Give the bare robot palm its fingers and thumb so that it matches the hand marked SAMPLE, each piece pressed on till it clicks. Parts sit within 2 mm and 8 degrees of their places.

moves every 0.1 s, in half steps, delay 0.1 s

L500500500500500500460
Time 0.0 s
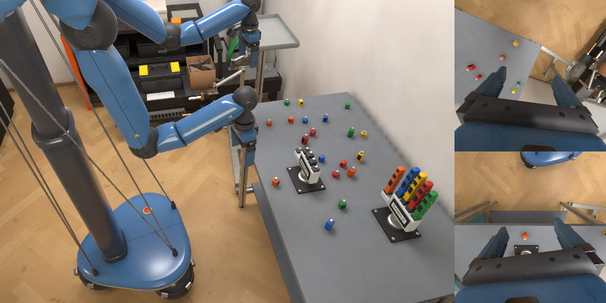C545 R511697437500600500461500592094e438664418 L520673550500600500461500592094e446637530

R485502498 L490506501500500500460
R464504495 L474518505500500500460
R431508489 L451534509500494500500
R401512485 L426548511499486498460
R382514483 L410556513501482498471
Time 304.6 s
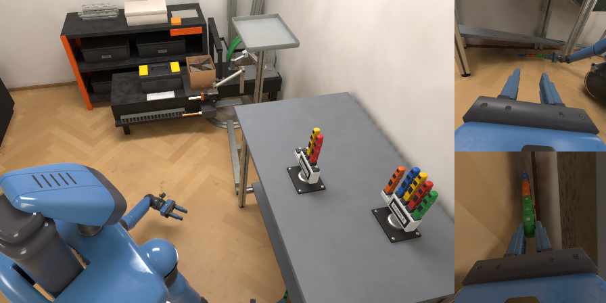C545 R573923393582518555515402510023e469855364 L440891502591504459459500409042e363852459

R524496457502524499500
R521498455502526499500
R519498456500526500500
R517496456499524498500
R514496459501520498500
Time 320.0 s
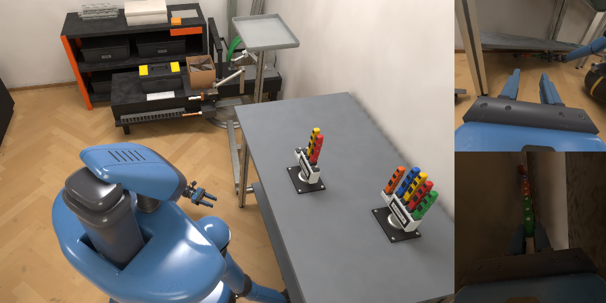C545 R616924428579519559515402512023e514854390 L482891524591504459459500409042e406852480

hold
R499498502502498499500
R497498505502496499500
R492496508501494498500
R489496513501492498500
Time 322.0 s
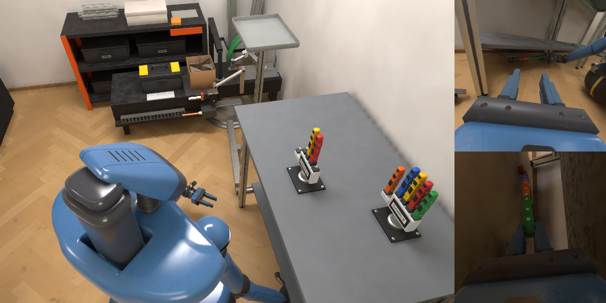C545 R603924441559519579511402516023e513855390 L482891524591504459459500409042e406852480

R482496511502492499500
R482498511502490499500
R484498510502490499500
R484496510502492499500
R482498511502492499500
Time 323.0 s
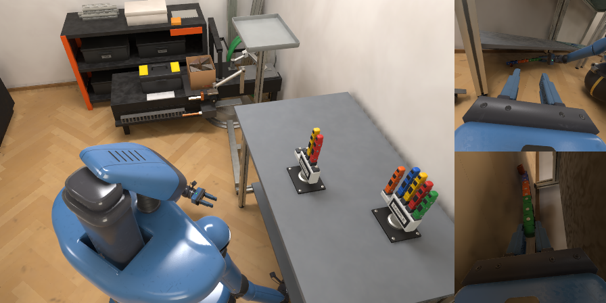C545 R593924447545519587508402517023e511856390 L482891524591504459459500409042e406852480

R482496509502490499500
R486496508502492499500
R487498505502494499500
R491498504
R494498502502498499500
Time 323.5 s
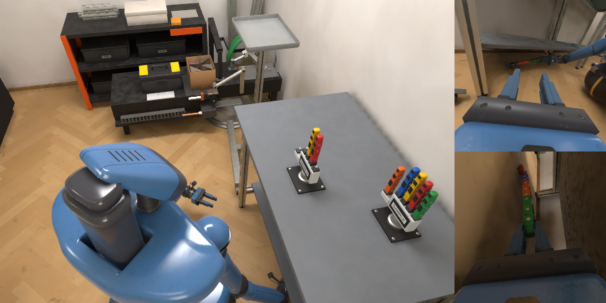C545 R590924448539519590507402518023e511856390 L482891524591504459459500409042e406852480

hold
hold
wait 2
R497496503502498499500
R493496504502496499500
R486498504501492502500
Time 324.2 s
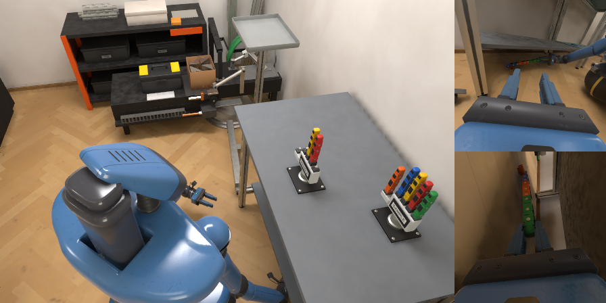C545 R589924449538519591506402518023e511856390 L482891524591504459459500409042e406852480

R483498505501490502500
R479498506502490499500
R479498506502490499500
R479498506502488499500
R479496506502488499500
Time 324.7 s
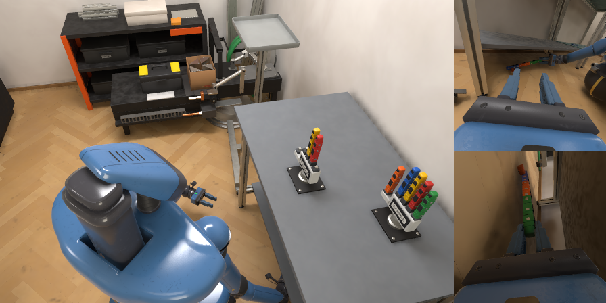C545 R584924450529520594505402519023e510856390 L482891524591504459459500409042e406852480

R479498506502490501500
R478498504502490501500
R478498504502488499500
R478498504502488499500
R480496503502488501500
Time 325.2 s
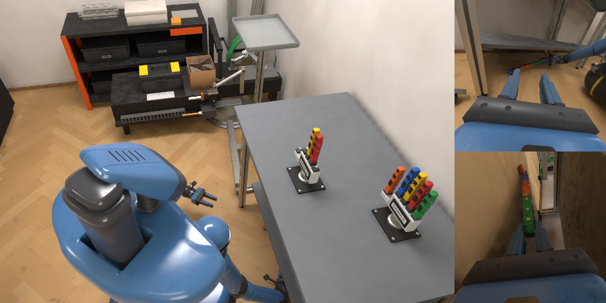C545 R578924451519519596503402519023e511856390 L482891524591504459459500409042e406852480

R480498501502490501500
R478498502502490499500
R478498502502488499500
R478496502502488499500
R480496501502490499500
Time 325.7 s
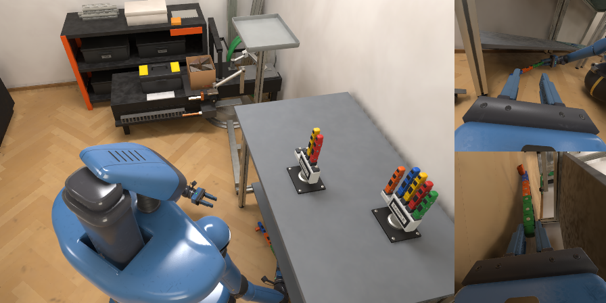C545 R572924452508519598501402519023e511856390 L482891524591504459459500409042e406852480

R478498502501490502500
R477498500502488501500
R477498500502488499500
R479498499502490499500
R479498497502490501500
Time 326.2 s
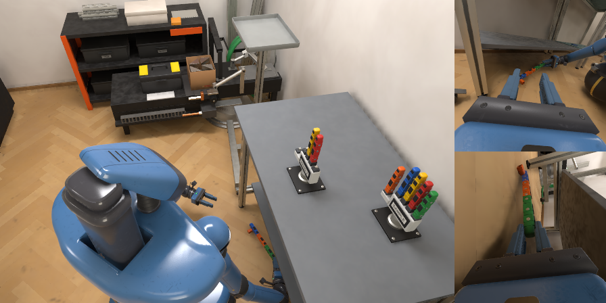C545 R566924452498519598499402519023e511856389 L482891524591504459459500409042e406852480

R477498498501488502500
R479496497501488502500
R479496497502488501500
R478498495502490501500
R478498495502490499500
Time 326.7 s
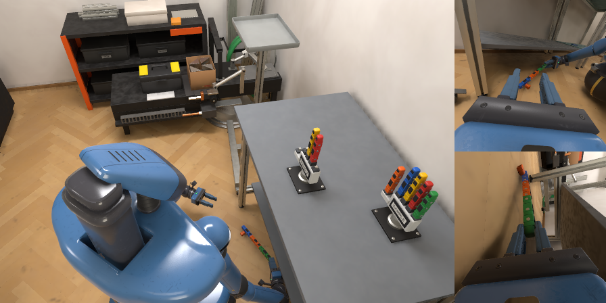C545 R560923451488519597497402519023e511856389 L482891524591504459459500409042e406852480

R478498495502488499500
R478498495502488501500
R481498497501490502500
R487496497500492500500
R489498497
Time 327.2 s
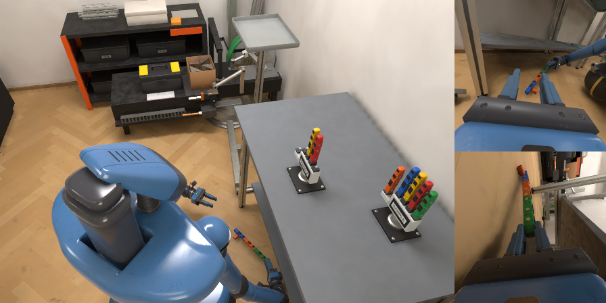C545 R554924450478519596495402519023e511856389 L482891524591504459459500409042e406852480

R493498498502498501500
hold
hold
R502498501
R507498502502504501500
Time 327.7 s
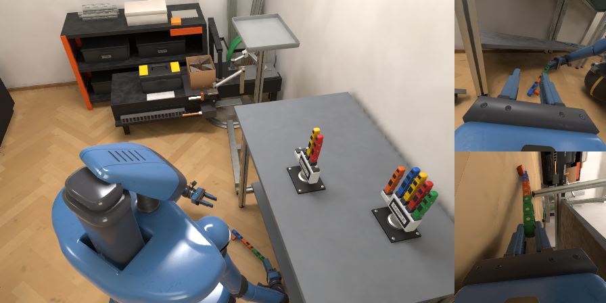C545 R553924450477519595495402518023e511856389 L482891524591504459459500409042e406852480

R516496504502508501500
R522496505500512500500
R526496504500512500500
R524496504502512501500
R526496504502514501500
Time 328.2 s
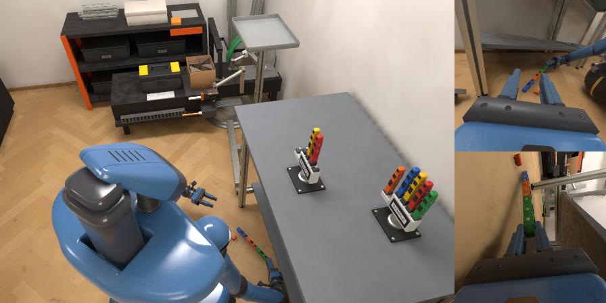C545 R559923451485519597496402519023e511856389 L482891524591504459459500409042e406852480

R525496502502514501500
R521498501502512499500
R517496502502508499500
R511498501501506502500
R506498500
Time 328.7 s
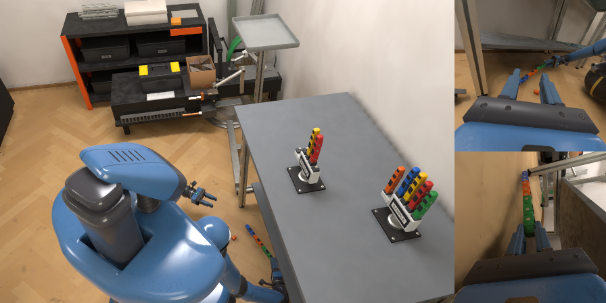C545 R565923451496519598498402519023e510856389 L482891524591504459459500409042e406852480

R502498501
R502496501502500499500
hold
hold
L503504495504506507500
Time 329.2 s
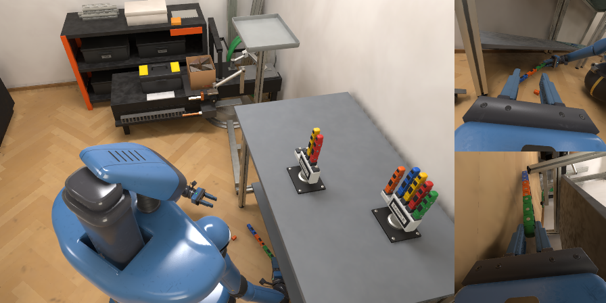C545 R565923452496519598498402519023e510856389 L482891524591504459459500409042e406852480

L509512487508512516500
L515522478515522527500
L519530468522532538500
L520532468527538540500
L520534468531540539500
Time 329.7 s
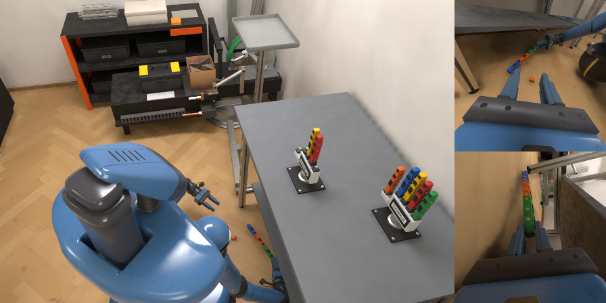C545 R565923452496519598499402519023e510856389 L486897517573536442438500422042e411850482

L519536468534542535500
L519534468535544532500
L519532470536544528500
L520532472539546523500
L520532474540546518500
